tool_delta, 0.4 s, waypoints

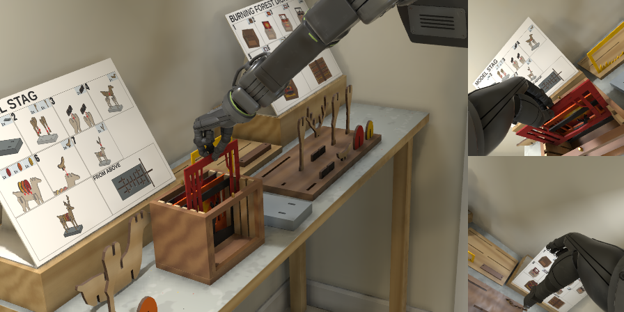R 109 244 1818, 0 100 0, -82 0 57, 81, tips 13 -10 103, 18 89 104, 3 89 105, -11 90 102, -24 88 86. L -69 539 1336, -14 99 6, 86 15 -49, 0, tips 13 -35 103, 20 -43 105, 5 -45 105, -9 -36 47, -18 -35 42. Base. Camera 763, -2 38 93, 100 5 0

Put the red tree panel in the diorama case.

R499500500 L501505535500500499500t507472484i495517491m499517489r501501500l500500500 B500500500
